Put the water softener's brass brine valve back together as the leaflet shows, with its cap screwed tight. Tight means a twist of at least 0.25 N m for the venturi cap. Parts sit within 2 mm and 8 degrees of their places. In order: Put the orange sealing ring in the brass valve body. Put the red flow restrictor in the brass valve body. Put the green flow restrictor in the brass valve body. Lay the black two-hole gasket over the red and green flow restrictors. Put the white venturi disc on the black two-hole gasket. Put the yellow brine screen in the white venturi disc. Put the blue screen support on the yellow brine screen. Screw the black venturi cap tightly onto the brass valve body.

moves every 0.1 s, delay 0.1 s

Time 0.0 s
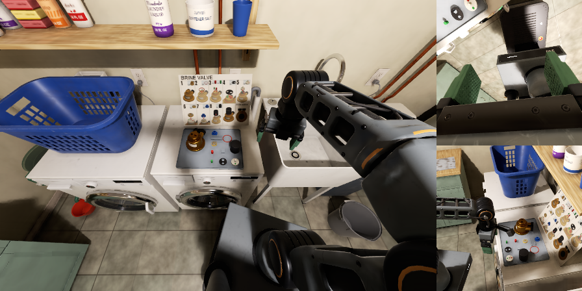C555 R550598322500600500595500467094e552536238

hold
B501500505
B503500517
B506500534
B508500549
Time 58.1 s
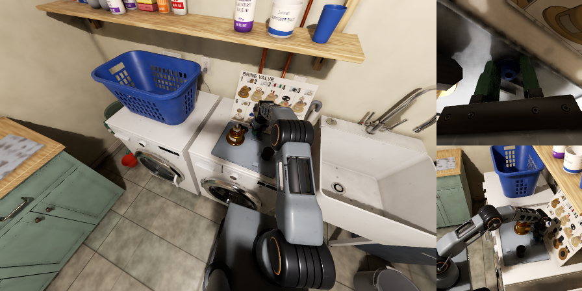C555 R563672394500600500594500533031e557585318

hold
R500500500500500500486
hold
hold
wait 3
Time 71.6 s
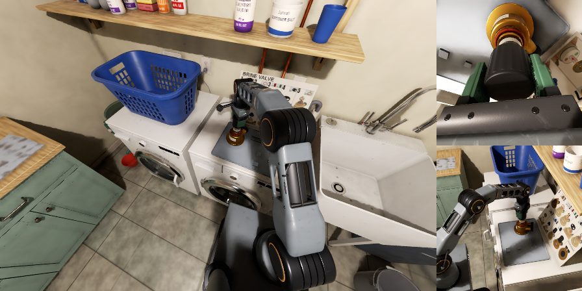C555 R530640386500600500467500594056e542565306

R501515501
R500511501
R500507500
hold
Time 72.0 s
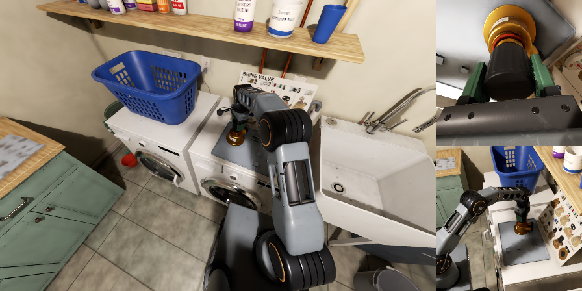C555 R530646386500600500467500594056e542567307

R500501500
hold
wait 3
R499501500
R499503500
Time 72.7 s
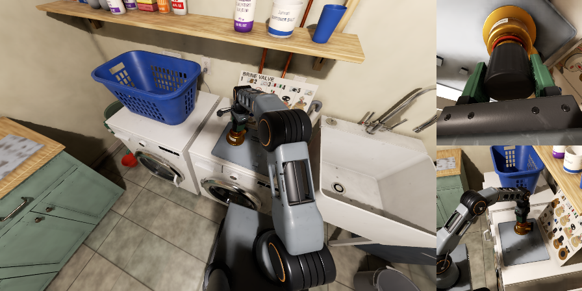C555 R530647386500600500467500594056e542568308

R500504500
R500504500
R500504500
R500504500
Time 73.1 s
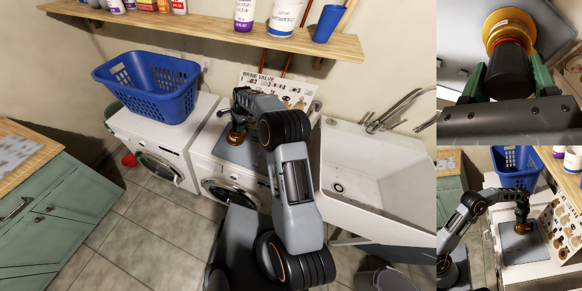C555 R530649386500600500467500594056e542568308

R500504500
R500503500
R500503501
hold
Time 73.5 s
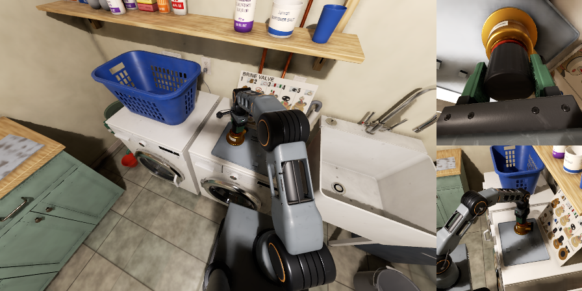C555 R530650386500600500467500594056e542569309

hold
R500503501500523500500
R500503501500546500500
R500503501500555500500
R500503501500556500500
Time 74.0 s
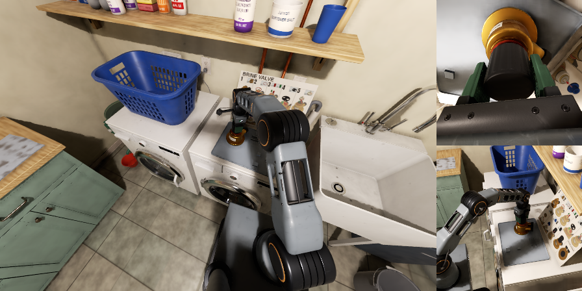C555 R530650386500600500499500600056e542569309

R500503501500557500500
R500503500500557500500
R500503500500556500500
R500503500500556500500
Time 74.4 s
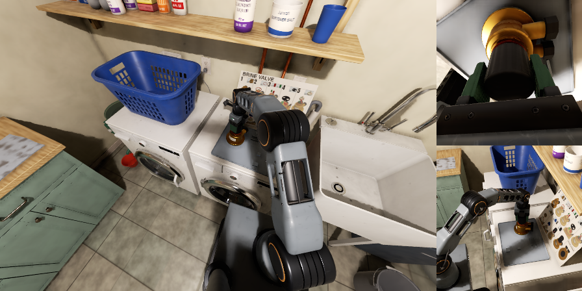C555 R529650386500600500573500568056e542569309

R500503500500557500500
R500503500500557500500
R500503500500556500500
R499502500500556500500
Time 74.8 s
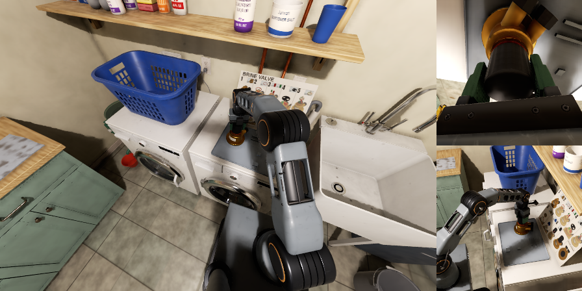C555 R529650386500600500600500492056e542568308

R499502500500556500500
R499502500500556500500
R499502500500557500500
R500502500500557500500
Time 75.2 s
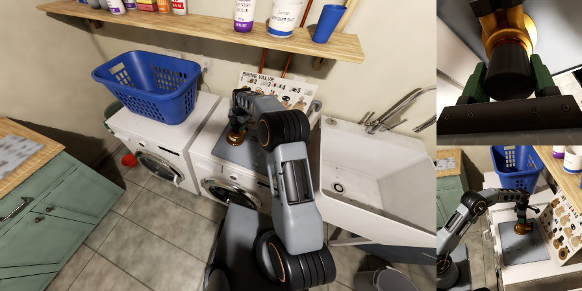C555 R529650386500600500562500421056e542568308

R500502500500556500500
R500502500500556500500
R500503500500557500500
R500503500500557500500
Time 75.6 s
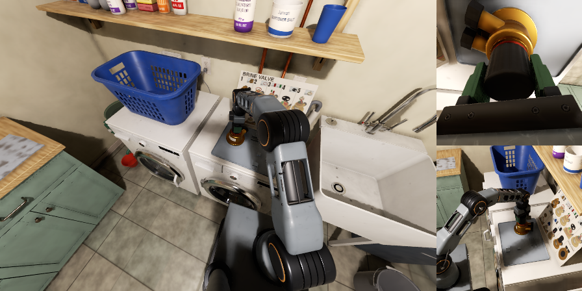C555 R529650387500600500484500401056e542568308

R500503500500556500500
R500503500500553500514
R500503501500537500509
R500503501500520500500
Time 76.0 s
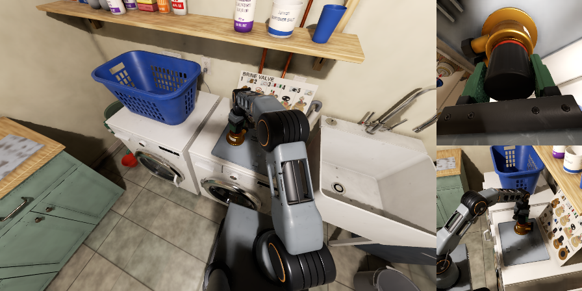C555 R530650387500600500417500444056e542569309

hold
hold
hold
R500499499500497500500
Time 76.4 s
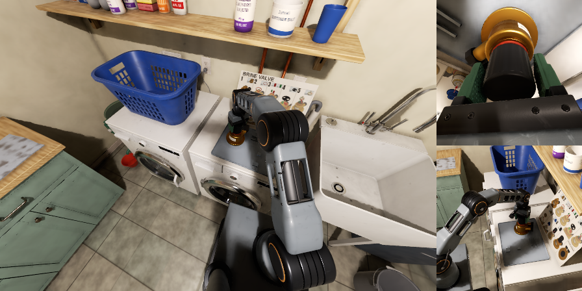C555 R530651387500600500409500459065e542569309

R500499500500478500500
R500500500500457501500
R500500500500448501500
R500500500500446500500
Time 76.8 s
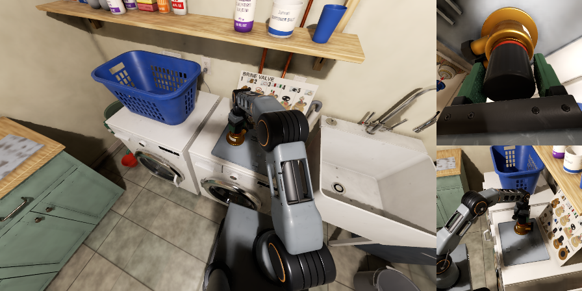C555 R530651387500600500426500432065e542569309

R500500500500445500500
R500500500500445500500
R500500500500446500500
R500500500500446500500
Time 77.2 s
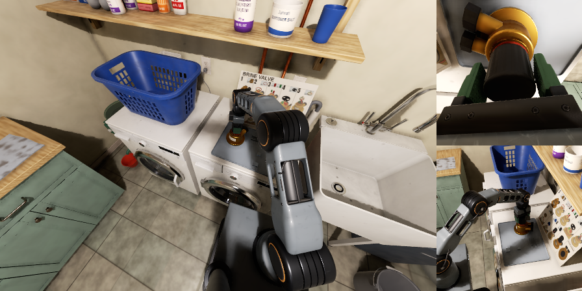C555 R529651387500600500498500400065e542569309

R500500500500446500500
R501500500500446500500
R500500500500446500500
R500500500500445500500
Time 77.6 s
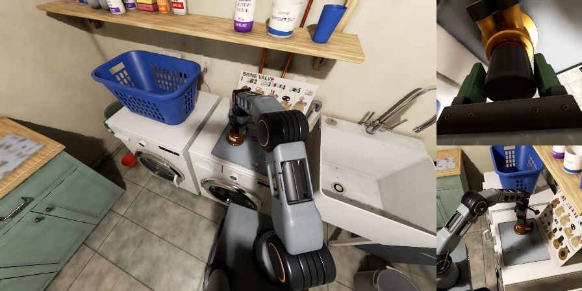C555 R529651386500600500571500429065e542569309

R500500500500445500500
R500499500500446500500
R500499500500446500500
R500500499500446500500
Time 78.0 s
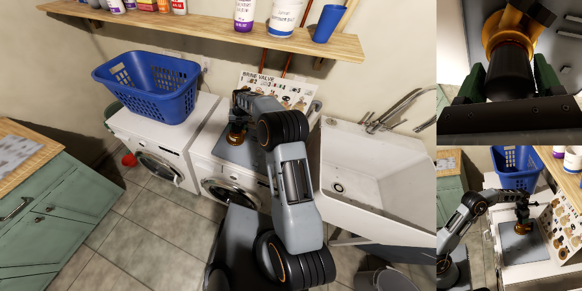C555 R529651386500600500600500503065e542569309

R500500499500446500500
R500500500500446500500
R500500500500445500500
R500500500500445500500
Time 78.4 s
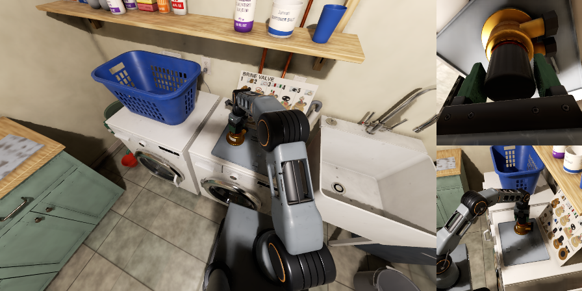C555 R529651386500600500567500574065e542569308

R501500500500446500500
R501500500500446500500
R501500500500446500500
R500500500500446500485
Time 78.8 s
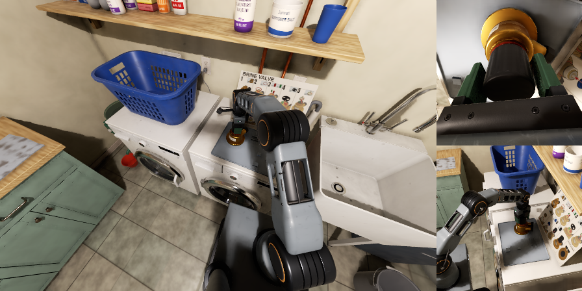C555 R530651386500600500492500600065e542569309

R500500500500446500500
R500500500500449500500
R500500500500468500500
R500500500501488500500
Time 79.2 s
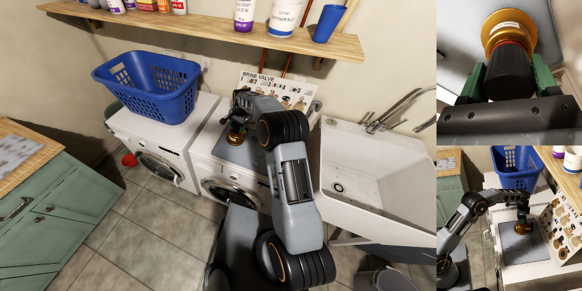C555 R530651386500600500424500565057e542569309

hold
hold
R500500500500501500490
hold
hold
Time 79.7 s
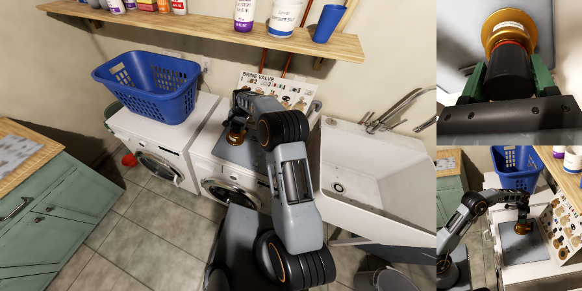C555 R530651386500600500417500557057e542569309

R500500500500522500500
R500500500500544500500
R500500500500553500500
R500500500500554500500
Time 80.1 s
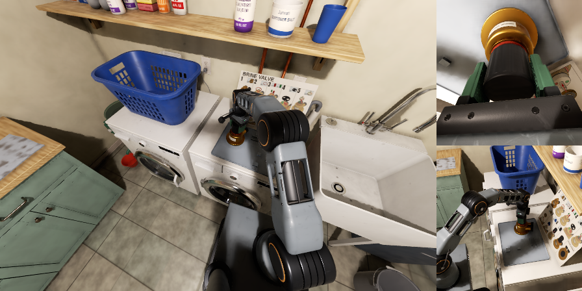C555 R530651386500600500447500585056e542569309

R500500500500554500500
R500500500500554500500
R500500500500554500500
R500500500500553500500
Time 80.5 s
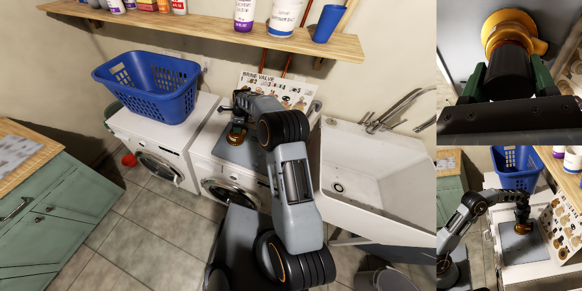C555 R530651386500600500525500597056e542569309

R500500500500553500500
R500500500500554500500
R500500501500554500500
R500500501500554500500
